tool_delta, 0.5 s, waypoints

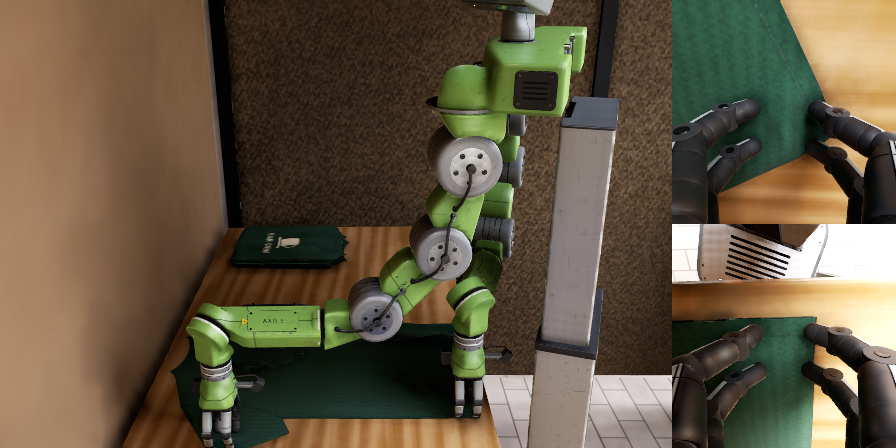R 250 915 1231, 0 100 0, -4 0 -100, 31, tips 18 -23 147, 18 23 146, -18 23 147, -18 -23 147. L -250 914 1144, 0 100 0, -4 0 -100, 37, tips 18 26 146, 18 -27 147, -18 -27 147, -18 27 146. Base. Camera 1731, -1 37 93, 100 3 0

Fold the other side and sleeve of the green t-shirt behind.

R500491504500500500483t500510500i500492500m500491500r500508500 L501493504500500500484t500492500i500509500m500509500r500492500 B500500500
